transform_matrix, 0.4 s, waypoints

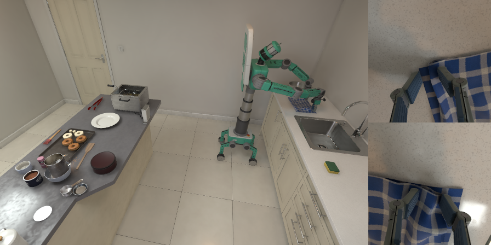R 695 -130 17, 8 0 -100, 0 -100 0, 36. L 690 125 22, 17 0 -99, 0 -100 0, 28. Base. Camera -382 -2172 1107, -15 80 -58, 98 19 1
right matrix: 0.997 0.000 0.083 0.695 0.000 -1.000 -0.002 -0.130 0.083 0.002 -0.997 0.017; gripper: 0.036
left matrix: 0.986 0.003 0.168 0.690 0.002 -1.000 0.004 0.125 0.168 -0.003 -0.986 0.022; gripper: 0.028
base: 0.000 0.000 0.000

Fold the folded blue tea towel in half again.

right matrix: 0.997 0.000 0.082 0.694 0.000 -1.000 -0.002 -0.138 0.082 0.002 -0.997 0.017; gripper: 0.048
left matrix: 0.985 0.003 0.171 0.690 0.002 -1.000 0.004 0.131 0.171 -0.004 -0.985 0.023; gripper: 0.037
